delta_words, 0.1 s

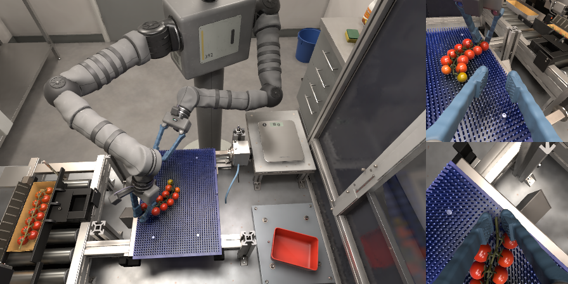R -242 850 300, -20 94 -28, -81 0 59, 13. L -193 794 503, -42 36 -83, -89 0 45, 28. Camera 1033, 0 82 58, 100 0 0

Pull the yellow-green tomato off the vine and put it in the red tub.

R right 0 close 13 L right 0 tipaway 0
